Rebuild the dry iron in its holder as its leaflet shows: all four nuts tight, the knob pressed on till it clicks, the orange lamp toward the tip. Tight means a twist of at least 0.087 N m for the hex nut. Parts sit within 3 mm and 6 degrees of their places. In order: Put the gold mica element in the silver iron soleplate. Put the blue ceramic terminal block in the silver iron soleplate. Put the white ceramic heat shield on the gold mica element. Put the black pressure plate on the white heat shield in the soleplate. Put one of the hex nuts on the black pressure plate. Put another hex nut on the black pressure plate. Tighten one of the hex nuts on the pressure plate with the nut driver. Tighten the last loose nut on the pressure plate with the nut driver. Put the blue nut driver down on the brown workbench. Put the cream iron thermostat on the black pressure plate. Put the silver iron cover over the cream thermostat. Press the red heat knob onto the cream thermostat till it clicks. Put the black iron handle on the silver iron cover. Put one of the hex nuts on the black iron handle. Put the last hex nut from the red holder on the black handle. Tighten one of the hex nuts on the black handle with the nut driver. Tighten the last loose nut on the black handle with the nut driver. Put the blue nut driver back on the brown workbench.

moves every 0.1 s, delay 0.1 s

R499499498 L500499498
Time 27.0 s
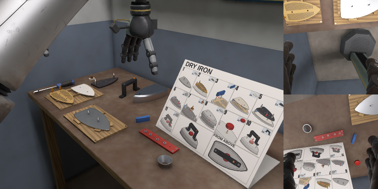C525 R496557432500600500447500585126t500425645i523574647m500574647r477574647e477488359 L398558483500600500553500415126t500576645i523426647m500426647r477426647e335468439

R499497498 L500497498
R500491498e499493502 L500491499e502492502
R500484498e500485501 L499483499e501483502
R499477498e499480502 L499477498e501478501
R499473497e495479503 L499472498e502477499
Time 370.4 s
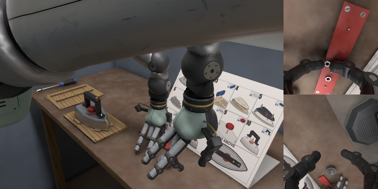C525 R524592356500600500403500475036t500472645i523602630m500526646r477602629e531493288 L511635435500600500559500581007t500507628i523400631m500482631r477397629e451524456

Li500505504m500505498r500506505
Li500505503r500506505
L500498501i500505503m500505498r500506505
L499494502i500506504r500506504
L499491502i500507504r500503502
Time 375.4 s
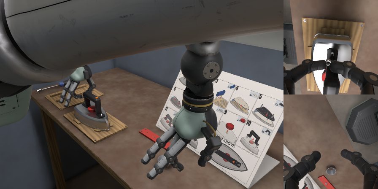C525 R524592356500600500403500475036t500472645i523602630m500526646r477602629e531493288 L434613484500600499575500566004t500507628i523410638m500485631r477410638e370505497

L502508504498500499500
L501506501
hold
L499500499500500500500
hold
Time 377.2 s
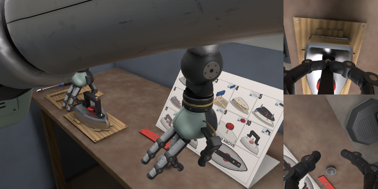C525 R524592356500600500403500475036t500472645i523602630m500526646r477602629e531493288 L435619485501600497575501566005t500507628i523410638m500485631r477410638e370512498

Lt500501500m500499500
hold
Lt500502500m500499500
Lt500502500m500498500
Lt500504500m500496500
Lt500509500i500496497m500493500r500496497
Lt500513501i500492495m500493500r500492494
Li500492494m500496500r500491493
Li500493494m500499500r500493495
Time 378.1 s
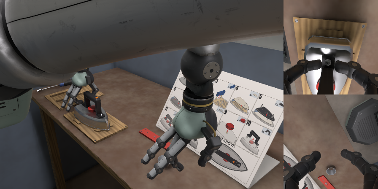C525 R524592356500600500403500475036t500472645i523602630m500526646r477602629e531493288 L435619485501600497575501566022t500517629i523404634m500478631r477405635e370511498

Lt500504500i500495496m500501500r500495496
L499499499m500502500
L499494499r500498498
L499487500
L497479502
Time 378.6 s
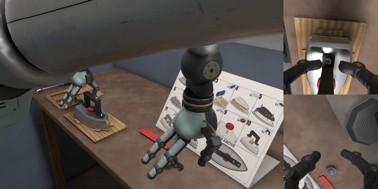C525 R524592356500600500403500475036t500472645i523602630m500526646r477602629e531493288 L435617485501600497575501566026t500522629i523398629m500479631r477398630e370511498

L495471504
L496463503501500501500
L498460500502500501500
L499466499502500501500i500500499
L500476500e501486499
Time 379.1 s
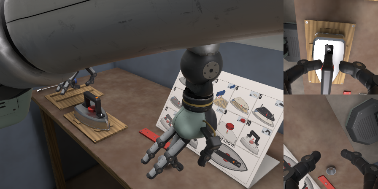C525 R524592356500600500403500475036t500472645i523602630m500526646r477602629e531493288 L433600487501600499575500566026t500522629i523398630m500479631r477398629e365505497

L500488500i500499499e505488499
hold
Li500497498
Li500497497
Li500498498
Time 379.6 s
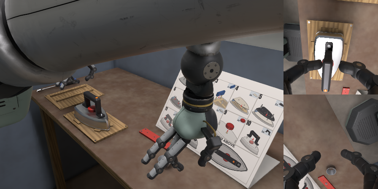C525 R524592356500600500403500475036t500472645i523602630m500526646r477602629e531493288 L434596487500600499575500566026t500523629i523399631m500479631r477398629e365501496

hold
L499499499
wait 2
L507499493501502500500t500499500m500502500
L518498486501503500500i500501501m500503499r500501501
L529498479500505500500t500494498i500504504m500510496r500503503
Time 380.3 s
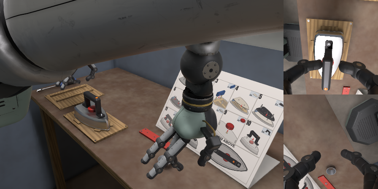C525 R524592356500600500403500475036t500472645i523602630m500526646r477602629e531493288 L436596485500600500577500564025t500522629i523397629m500480631r477398629e366501496

L537498474500507500500t500499500i500501500m500501500r500499500
L542499472500508500500t500496498i500502502m500506497r500502502
L544499472500508500500t500501501i500498498m500496502r500499499e553494495
L543499472500509500500i500498498e553493491
L542499471500509499500r500497497e550495488
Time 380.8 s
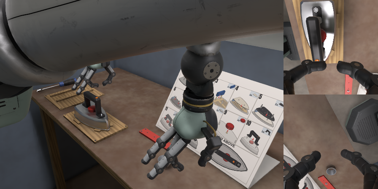C525 R524592356500600500403500475036t500472645i523602630m500526646r477602629e531493288 L457595471499600500585500553017t500519628i523399630m500484629r477400632e391498495

L541500471500508499500e548496485
L542499470500508500500i500498498r500496497e551490479
L542499470500508500500i500498498e549491476
L542498470500508499500r500498498e545496475
L542498470500508499500i500495496e543500473
